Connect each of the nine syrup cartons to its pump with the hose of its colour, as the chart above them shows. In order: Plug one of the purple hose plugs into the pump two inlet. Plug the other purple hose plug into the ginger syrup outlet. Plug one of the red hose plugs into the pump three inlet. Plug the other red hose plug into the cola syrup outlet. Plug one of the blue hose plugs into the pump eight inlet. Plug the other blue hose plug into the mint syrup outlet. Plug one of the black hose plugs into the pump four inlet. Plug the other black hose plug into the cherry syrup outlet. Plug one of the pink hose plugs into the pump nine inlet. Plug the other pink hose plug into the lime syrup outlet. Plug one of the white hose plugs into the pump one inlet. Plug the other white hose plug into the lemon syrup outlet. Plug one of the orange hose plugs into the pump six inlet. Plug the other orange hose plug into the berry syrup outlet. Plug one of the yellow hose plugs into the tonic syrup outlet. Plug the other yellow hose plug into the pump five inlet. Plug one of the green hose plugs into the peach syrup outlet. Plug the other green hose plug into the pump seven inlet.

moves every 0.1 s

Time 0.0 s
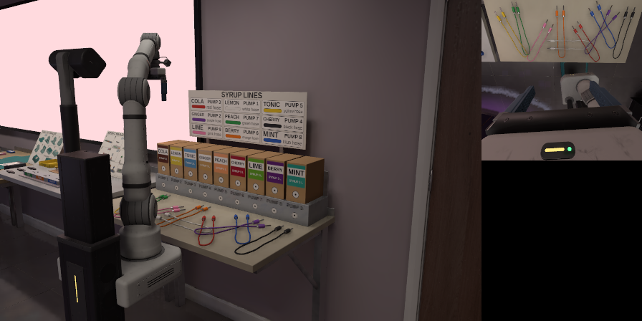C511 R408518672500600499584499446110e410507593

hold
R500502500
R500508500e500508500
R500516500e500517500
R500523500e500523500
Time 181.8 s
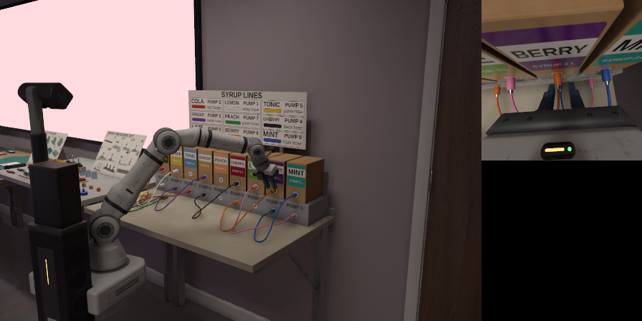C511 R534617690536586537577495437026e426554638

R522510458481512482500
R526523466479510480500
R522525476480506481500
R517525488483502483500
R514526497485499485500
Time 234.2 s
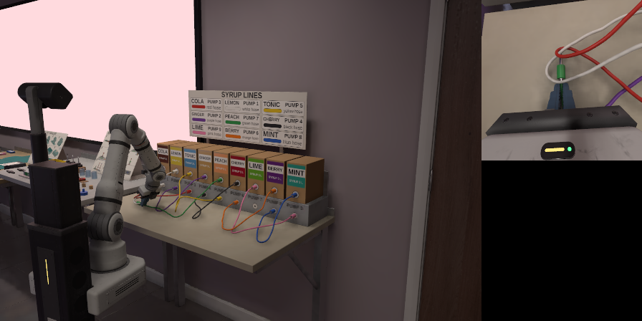C511 R372655746456582537564500577005e380543660

R487499481
R488499478500499500500
R491500476500495500500
R495500474500490500500
R501500474500487500500
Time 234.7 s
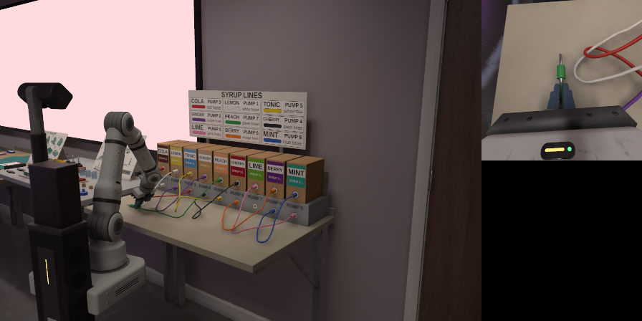C511 R367655734453582533557499582005e377540653

R506500475499486500500
R510501478499489500500
R512500481500492500500
R510500487500496500500
R506500492
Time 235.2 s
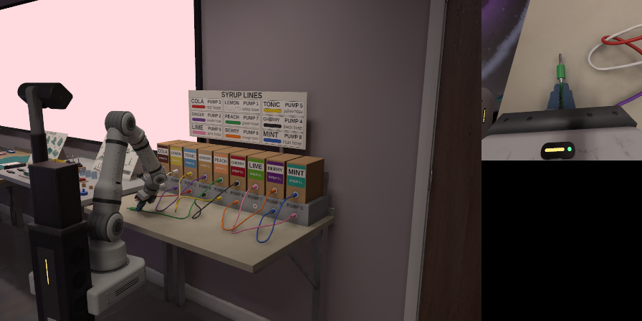C511 R372655724449582525544500590005e380539650

R503501497
R501500499
hold
hold
hold
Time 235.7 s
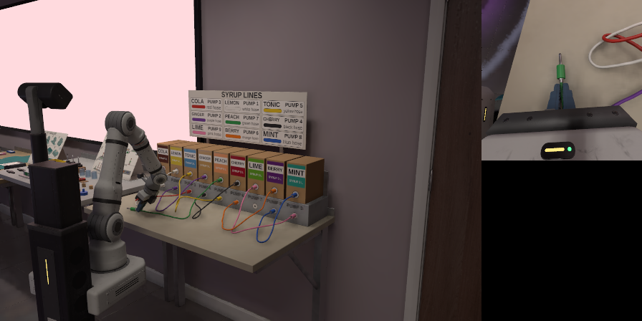C511 R372655724449582525544500590005e380539650

hold
R500500500500499500525
hold
R500500500500500500500
hold
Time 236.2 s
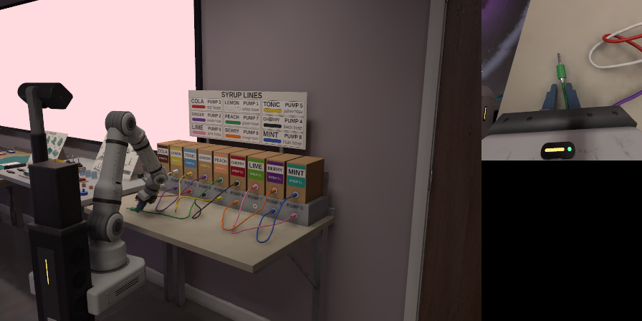C511 R372655724449582525544500590022e380539650

hold
hold
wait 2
R499500501
R497500503500498500500
R493499505500495500500
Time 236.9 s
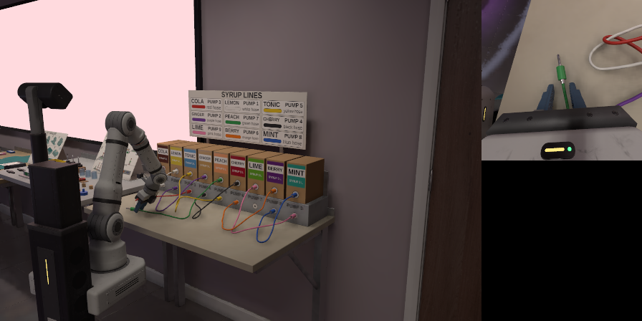C511 R371655724448582524542500591030e380539650

R489499507500493500500
R487500507500494500500
R486501506500496501500
R490500504
R493500503
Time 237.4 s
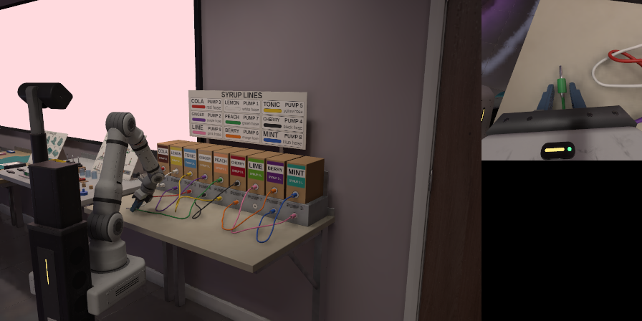C511 R366655727446582520535500594030e379540654

hold
hold
hold
R500499500500500500470
hold
hold
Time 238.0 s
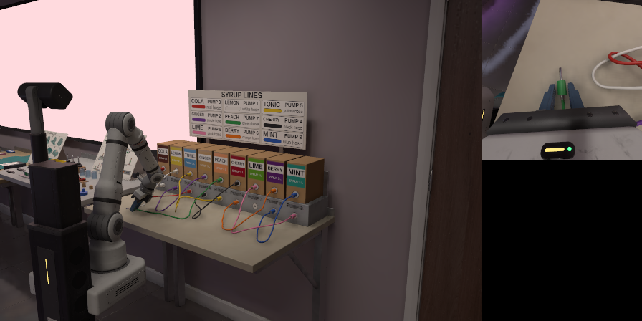C511 R365655728446582520535500594020e379540654

hold
hold
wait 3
R502492499500501500500
R505482498500503500500
R512465495500506499500
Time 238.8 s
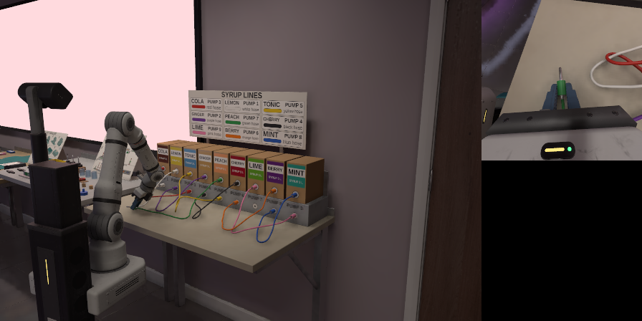C511 R366652727446582521537500593016e378539651

R520453492500509499500
R533449485499517499500
R544453479499524498500
R552458474498530497500
R555462472497532497500
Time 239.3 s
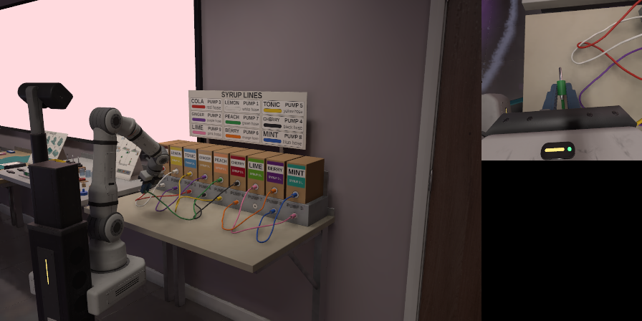C511 R384628719459584536566499575016e372534626

R558467472497534497500
R561472472497535497500
R564480472498535496500
R566488474498535495500
R568494475498536494500
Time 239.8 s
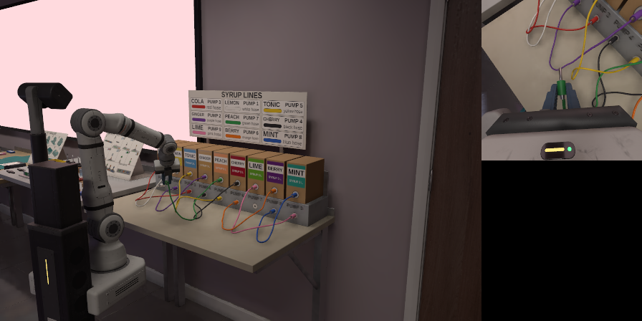C511 R415615705490587549597497524016e361534612

R569496475498536493500
R569498474498536492500
R570500475497535491500
R571506479497531486500
R570512484496525481500
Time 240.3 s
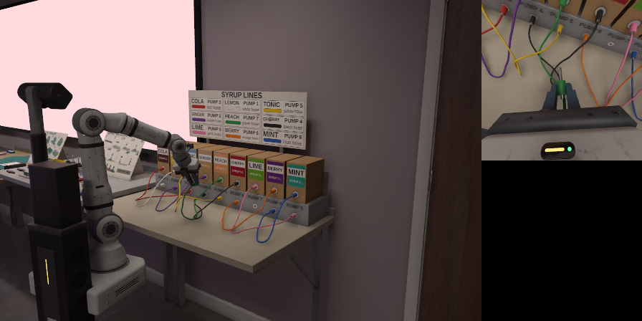C511 R450615692532586539592482465016e363534615

R558515490496518479500
R546515494496512481500
R535513497496507484500
R530513499495505487500
R527513501495504488500
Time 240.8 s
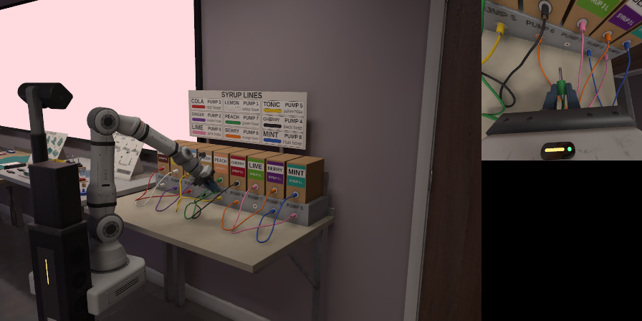C511 R473622688563574524573454450016e373534623

R526515503495503489500
R527519506495503489500
R530523510494502488500
R535532518492501487500
R540538524491501488500
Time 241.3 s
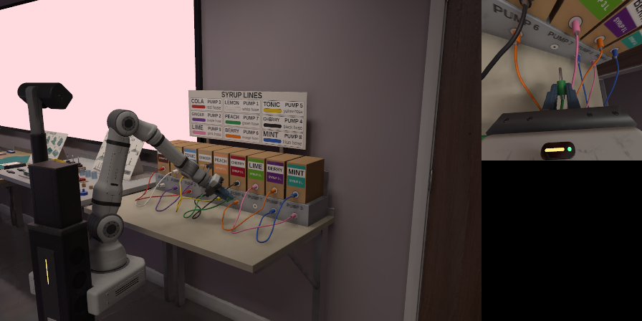C511 R488632692577562513560435453016e389537638

R543538527493500490500
R542532526495500493500
R532522519
R521513512
R510504505500499499500
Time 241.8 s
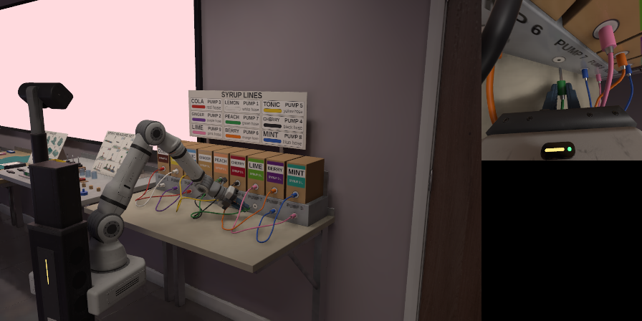C511 R506647703583555508553426458016e408549655

hold
hold
R500500500
hold
R502500502
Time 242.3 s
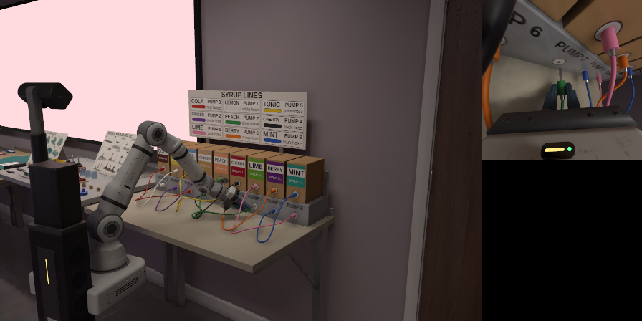C511 R507647704584554509552426458016e409550655

R503500504
R503501505
R503501505
R503500505
R504500505
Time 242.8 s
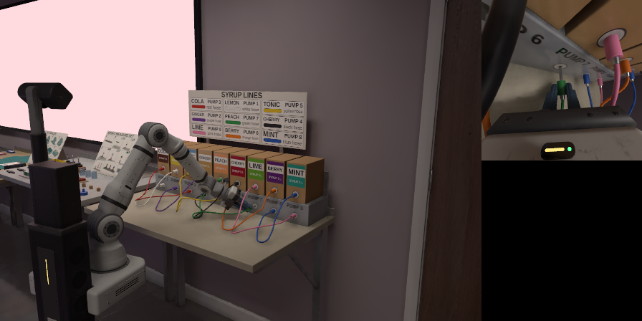C511 R509647706584554508552426458016e410551657

R504500505
R504500505
R504500505
R504500504
R504500504
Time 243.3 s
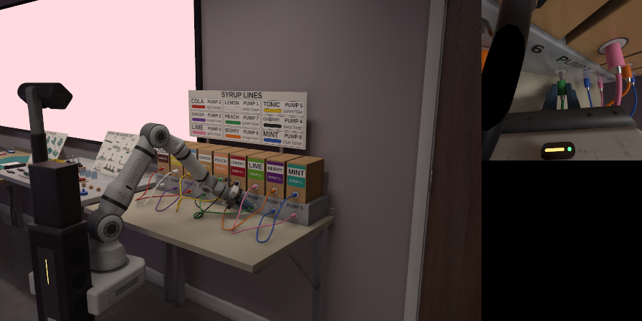C511 R511647709584554508552426458016e412552658

R505500505
R505500506
R506500507
R506500507
R506500508
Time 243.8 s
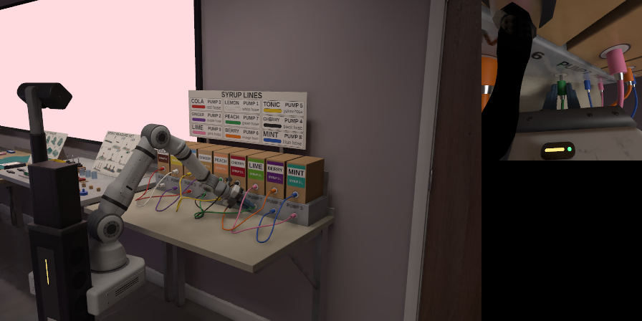C511 R512647710583555507552426459016e412553659

R508500509
R509500511501499499500
R509500511501499499500
R501502501500500500500
hold
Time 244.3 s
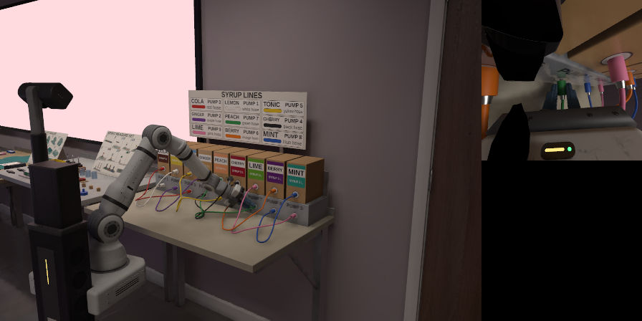C511 R513647712584555506552425458016e413554660

hold
hold
hold
R499500498500499500510
R499499498501498500506
R498499496
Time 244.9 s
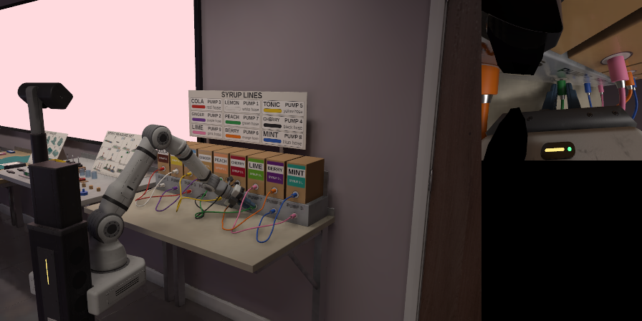C511 R513647711583555508552426459022e413554660

R496499494
hold
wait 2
R500499500500500500478
hold
hold
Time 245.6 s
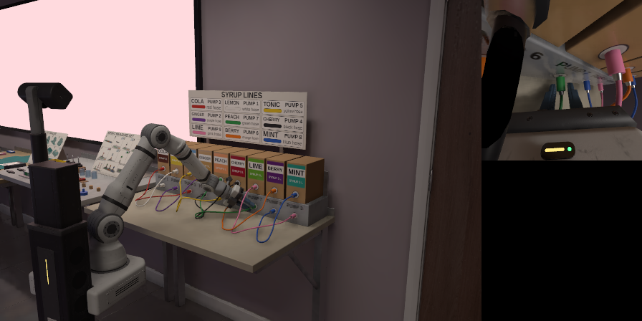C511 R512647710583555508553426459022e412553659

hold
hold
hold
R500500499
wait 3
R501500500
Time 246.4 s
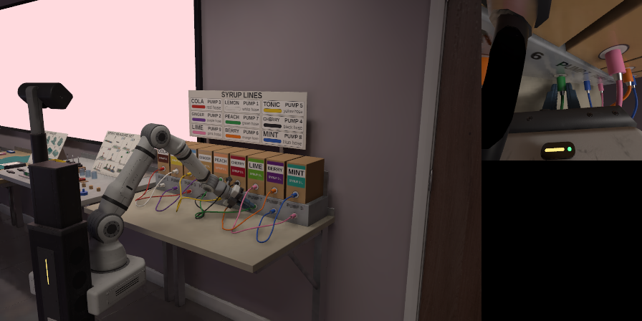C511 R512647710583555509553426459016e412553659

R502500502
R504500504
R505500506
R506500507
R506500507
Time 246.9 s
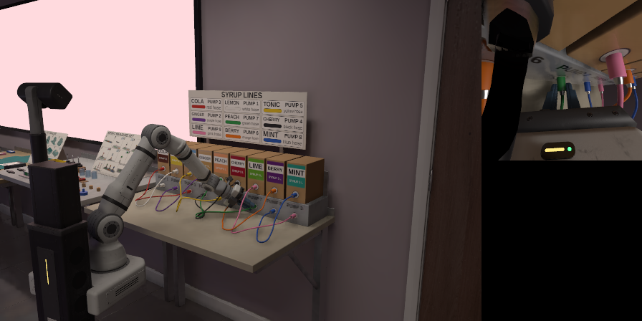C511 R512647711583555508553426458016e413553660

hold
hold
R502500502
R500499499
R499499499
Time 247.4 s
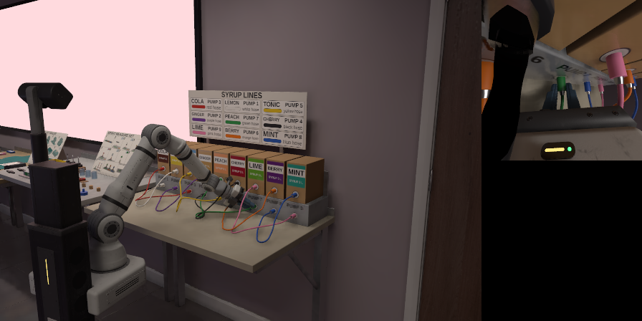C511 R513647711583555508553426459016e412553659

hold
R499499499
hold
R499499499500500500510
hold
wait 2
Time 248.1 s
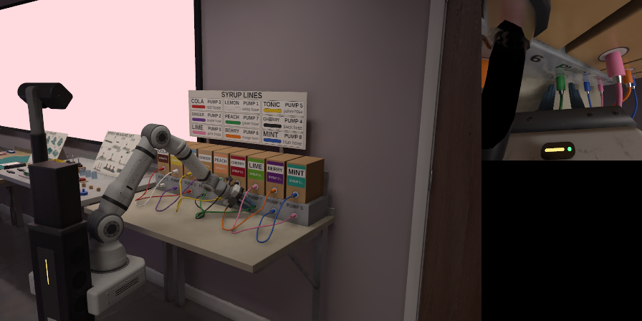C511 R512647711583555508553426459026e412553659

hold
hold
R494497499
R488492497
R476483494500501501500
R466476489501501503500
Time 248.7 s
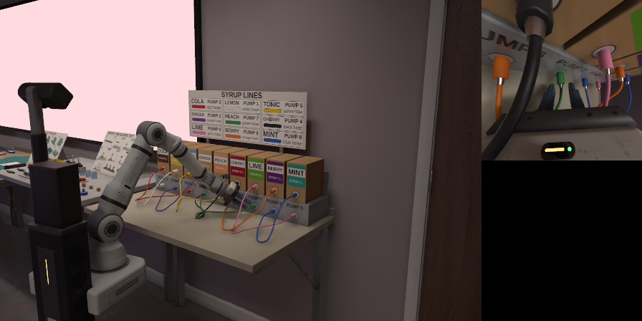C511 R506642709583556508553426458026e408550657

R460470484503502507500
R460467479505503511505
R466468480506503514500
R473471482507502514513
R481474485507502514500
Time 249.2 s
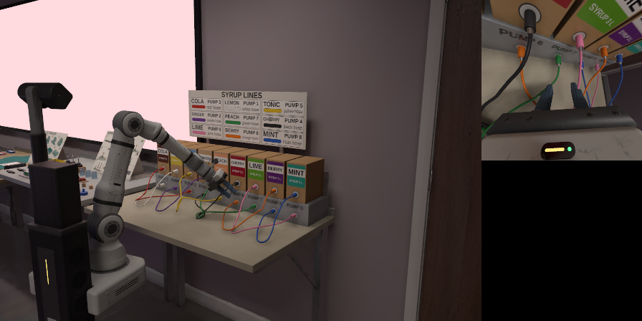C511 R488627699571570511564443449039e390538640

R485476487507501514512
R487475488507501514500
R487473488508501514512
R485469487509502516500
R483466485510501519500
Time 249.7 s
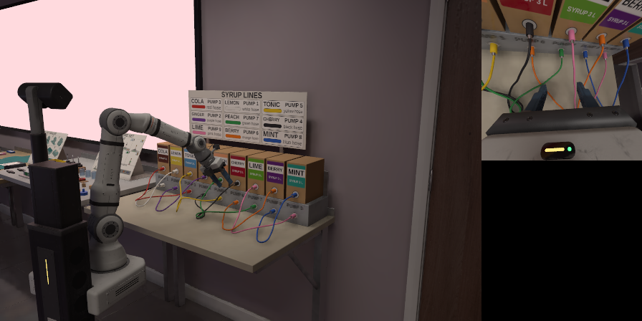C511 R481613693551583520574469441059e381535629

R481462484511500521500
R481461485511500521500
R484469489508500516500
R490480492505500511500
R496491496502500506500
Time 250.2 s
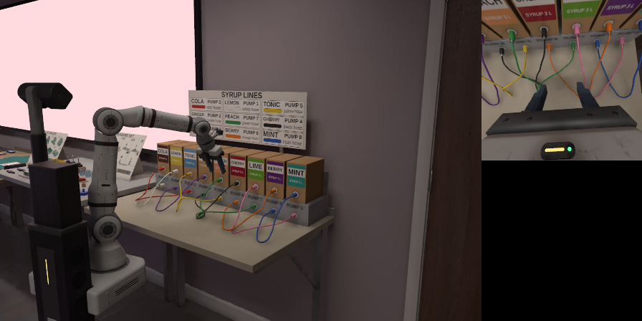C511 R473598687527590533579499438059e376534624

hold
hold
R500500500500500500500
hold
hold
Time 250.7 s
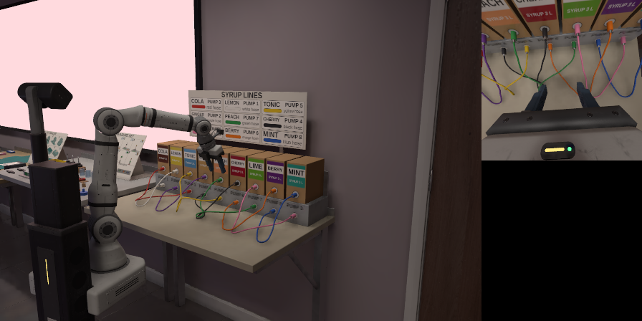C511 R473597687526591533579500438059e377534624

hold
hold
hold
hold
hold
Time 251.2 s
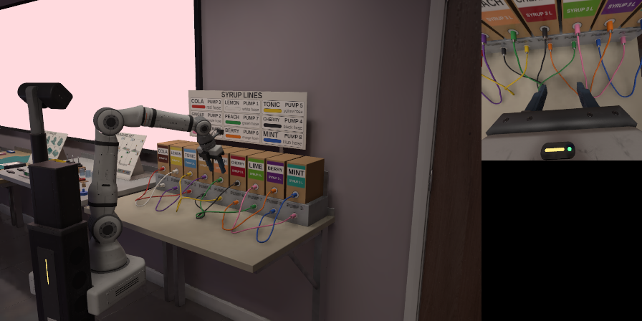C511 R473597687526591533579500438059e377534624

done
